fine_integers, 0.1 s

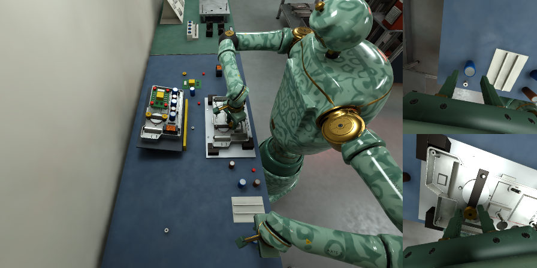R 369 25 85, -1 0 -100, 51 -86 -1, 33. L 321 504 88, 0 0 -100, 1 -100 0, 47. Base. Camera 504 557 819, 1 -55 -84, -100 0 -1
36853,2478,8516,-30257,-8300,138,3312,32139,50415,8831,-31409,-193,-28,4697,0,0,0

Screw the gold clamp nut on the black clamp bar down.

36870,2399,8574,-27236,-15467,92,3312,32131,50416,8845,-31412,-193,-33,4697,-8,2,0
